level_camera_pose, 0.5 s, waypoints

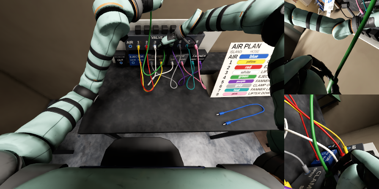R 126 348 531, -7 92 39, -100 -5 -7, 2, tips 15 28 90, 15 48 91, 6 38 53. L 30 93 453, 4 -8 100, -99 11 5, 3, tips 15 -27 90, 16 -48 91, 5 -38 53. Base. Head 0 52. Camera 519, 0 85 52, 100 0 0
R531587383493592539400495493002t500500500i500500500m500500500 L508523363504492600401511505003t500500500i500500500m500500500 B500500500 E500500

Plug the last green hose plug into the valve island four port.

R531587384493592539400495493000t501516490i503485490 L508523363504492600401511505000t501492497i501506497
